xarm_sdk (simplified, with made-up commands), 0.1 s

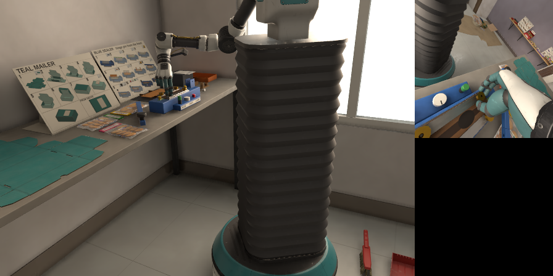R 413 -354 866, 0 0 -100, 5 100 0, 20, tips 15 28 124, 24 65 125, 5 62 125, -10 41 58, -22 41 52. Base. Camera 397 1229 1277, -9 -92 -38, -99 11 -5
arm.set_servo_cartesian([412.8, -354.2, 865.9, -179.9, 0.0, 177.4])
arm.set_gripper_position(178)
arm.move_thumb(15.2, 28.3, 123.9)
arm.move_index(23.7, 64.8, 125.4)
arm.move_middle(5.5, 62.0, 124.7)
arm.move_ring(-9.5, 41.2, 57.8)
arm.move_little(-21.9, 41.5, 52.4)
base.move(0.0, 0.0, 0.0)

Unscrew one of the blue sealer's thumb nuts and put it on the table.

arm.set_servo_cartesian([410.4, -355.3, 866.6, -180.0, 0.2, 149.8])
arm.set_gripper_position(276)
arm.move_thumb(15.3, 23.7, 124.0)
arm.move_index(23.8, 69.8, 125.5)
arm.move_middle(6.2, 68.4, 124.8)
arm.move_ring(-9.5, 39.2, 60.8)
arm.move_little(-21.4, 40.4, 56.0)
base.move(-0.1, -0.1, 0.0)
